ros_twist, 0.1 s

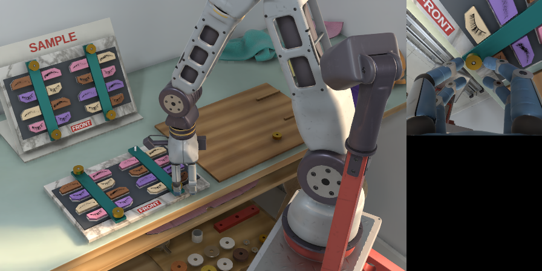R 632 -3 44, -6 -4 -100, 49 -87 0, 30, tips 18 -23 147, 18 22 147, -18 22 146, -18 -22 147. Base. Camera 94 1056 1051, 34 -73 -59, -89 -46 5

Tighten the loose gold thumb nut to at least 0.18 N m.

twist: {linear: {x: 0.028, y: -0.021, z: 0.001}, angular: {x: 0.01, y: -0.02, z: 2.02}}
gripper: {position: 0.030}
thumb: {thumb_x: 0.000, thumb_y: 0.000, thumb_z: 0.000}
index: {index_x: 0.000, index_y: 0.000, index_z: 0.000}
middle: {middle_x: 0.000, middle_y: 0.000, middle_z: 0.000}
ring: {ring_x: 0.000, ring_y: 0.000, ring_z: 0.000}
cmd_vel: {linear: {x: 0.000, y: 0.000}, angular: {z: 0.00}}
